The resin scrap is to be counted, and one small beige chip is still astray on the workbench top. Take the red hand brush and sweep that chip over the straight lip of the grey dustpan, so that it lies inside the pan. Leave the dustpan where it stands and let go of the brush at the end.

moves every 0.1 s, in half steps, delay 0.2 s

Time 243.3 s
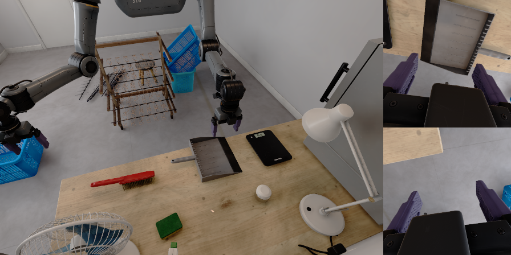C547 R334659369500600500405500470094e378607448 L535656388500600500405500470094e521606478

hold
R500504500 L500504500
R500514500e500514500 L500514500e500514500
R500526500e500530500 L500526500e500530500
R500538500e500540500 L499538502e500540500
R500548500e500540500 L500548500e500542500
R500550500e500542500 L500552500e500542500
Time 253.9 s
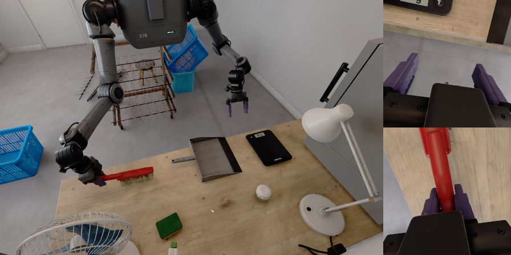C547 R400691350521598504523499403026e405637434 L567690453513590459404500470094e547635558

R500470500
R500484500
hold
hold
hold
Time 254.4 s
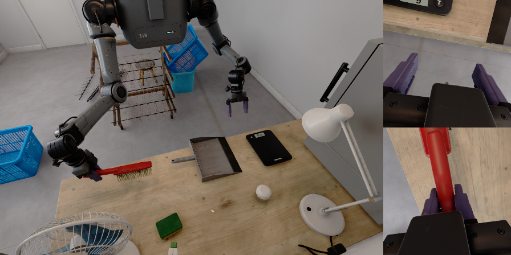C547 R400682350521598505523500403026e407636433 L567690453513590459404500470094e547635558

B500500501
R500498500502500496500 B501503507
B504508519
B506514533
B508519546
B509523557
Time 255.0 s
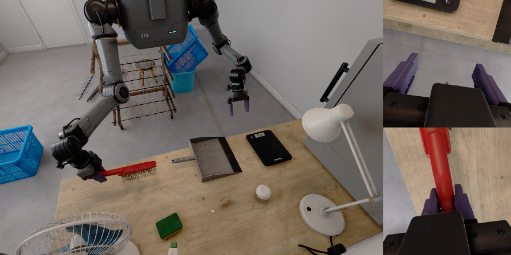C547 R413682347521598507529500404026e415635430 L573691459515590459406500465094e548635563

B511527565
B512529569
R503498499 B512530571
B511530571
B511529568
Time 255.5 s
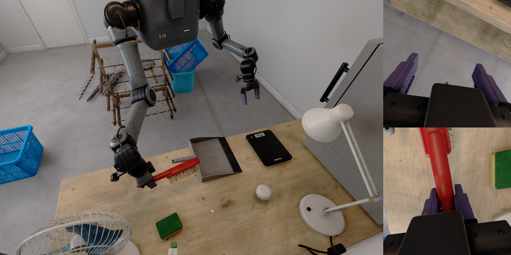C547 R471682342519598512552500414026e452635423 L598690490525590464418500443094e548635584

R499500502499500497500 B510526562
B509522554
B507517543
B505512530
B503506516
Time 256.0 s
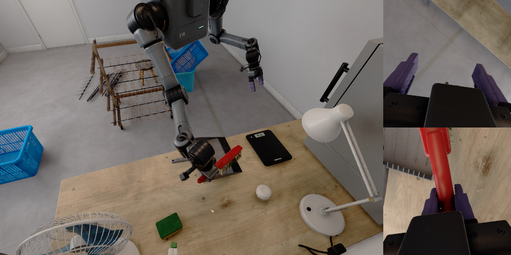C547 R522683351516598515569500428026e486636425 L614690523532590471433500426094e543635604

hold
hold
hold
hold
hold
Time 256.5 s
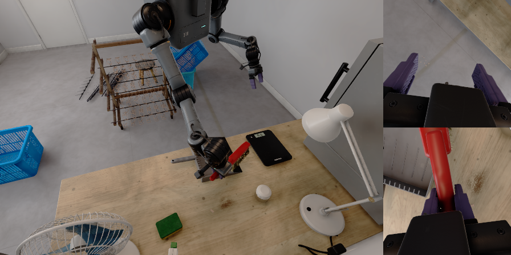C547 R528682352516598515571500430026e490636426 L614691527533590472435500424094e542635606

hold
R500498500503500499500
hold
hold
hold
R485498490501508498500
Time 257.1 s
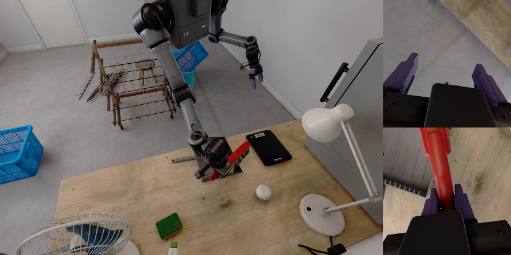C547 R528682352515598516571500430026e490635426 L615690527533590472435500424094e542635606

R469498477501516498500
R453500466501524498500
R445500459501528498500
R440500455501532498500
R440500455503532499500
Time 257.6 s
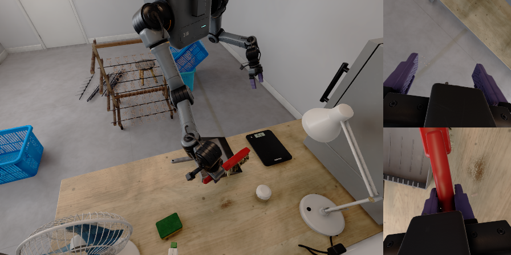C547 R518682345518597513558500419026e487636423 L615690527533590472435500424094e542635606

R446504453502532501500
R453508452500532500500
R458512451501532498500
R464516449501532498500
R468520445498532499500
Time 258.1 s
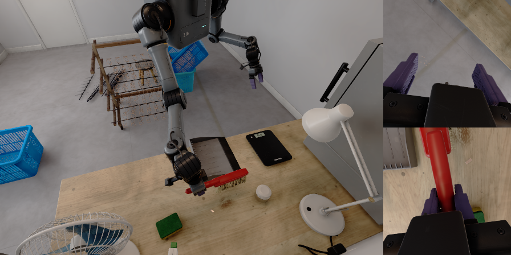C547 R504685332521598507530501405026e479635416 L614690527533590472435500424094e542635606

R473524445498532499500
R478530448499530497500
R481536451499528497500
R487546466499520497500
R492552482501510498500
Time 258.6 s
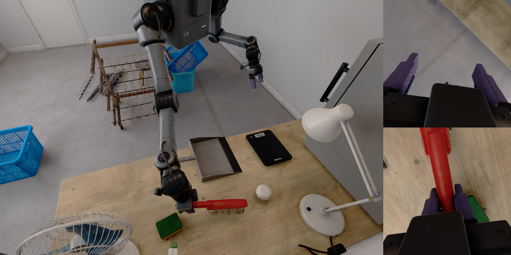C547 R496693317522598501500501400026e471629405 L614690527533590472435500424094e542635606

R498546495
R502532501
R504516518
R503504538498498499500
R504502552500492500500
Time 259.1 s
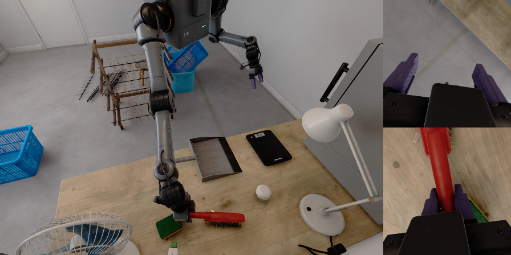C547 R495703316523597500495501400026e469627402 L614690527533590472435500424094e542635606

R505502555500484500500
R502500547500480500500
R501502541500480500500
R502502530502482501500
R499502522502482501500
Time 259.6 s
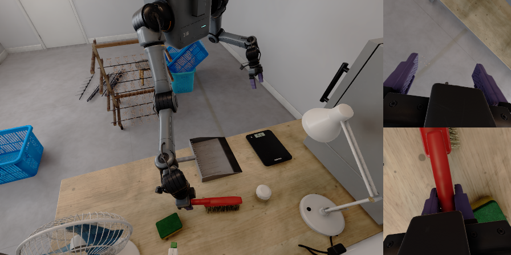C547 R496703329522597502509500400026e471637416 L614691527533590472435500424094e542635606

R499502520500484500500
R499502520500484500500
R501500514502486501500
R500498509502490501500
R495480502
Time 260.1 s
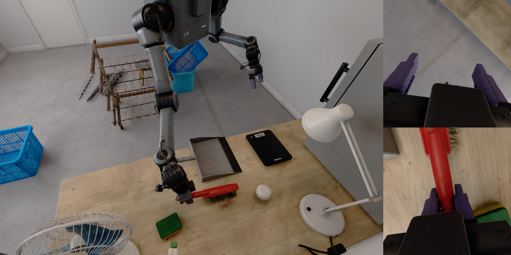C547 R496703335522597506524500403026e471639419 L614691527533590472435500424094e542635606

R485462494500498500500
R458466485
R426482481499498497500
R407496482
R405500483501498498500
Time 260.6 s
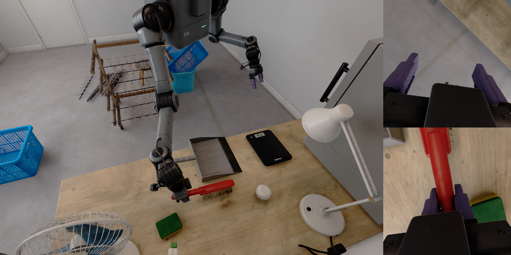C547 R487698333521598506528500404026e470638417 L615690527533590472435500424094e542635606

R413502485
R423502486
R442502490
R461500493501498498500
R482498495
